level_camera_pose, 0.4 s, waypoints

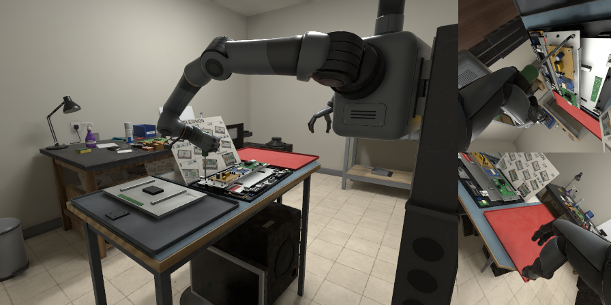R 504 186 1374, 0 100 0, -98 0 22, 63, tips 16 7 123, 27 86 125, 6 86 125, -16 86 121. L -55 192 1008, 53 22 82, -73 -38 57, 0, tips 23 -35 94, 25 -42 68, 6 -41 66, -13 -38 59. Base. Camera 370, 0 22 98, 100 1 0
R626547593500600500402500522063t500500500i500500500m500500500r500500500 L486548502553522582427462557000t500500500i500500500m500500500r500500500 B500500500

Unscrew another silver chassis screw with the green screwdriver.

R626547593500600500403500523062t500501500i500499500m500501500 L488548501562522575435462565000t500499499i500501498m500500495r500502500
